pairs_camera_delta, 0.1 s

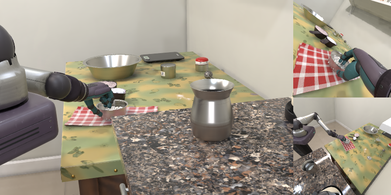R -143 37 1276, 30 72 63, 50 -68 54, 26, tips 15 26 124, 24 68 126, 6 67 126, -10 41 66, -22 39 59. Camera 483, -5 -95 -32

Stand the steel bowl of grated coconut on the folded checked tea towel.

position x=-4 y=-30 z=-12 rotation rx=-0.5 ry=+0.4 rz=+0.3 grip=-1 thumb thumb_x=+0 thumb_y=+0 thumb_z=+0 index index_x=+0 index_y=+0 index_z=+0 middle middle_x=+0 middle_y=+0 middle_z=+0 ring ring_x=+0 ring_y=+0 ring_z=-1 little little_x=+0 little_y=+0 little_z=+0
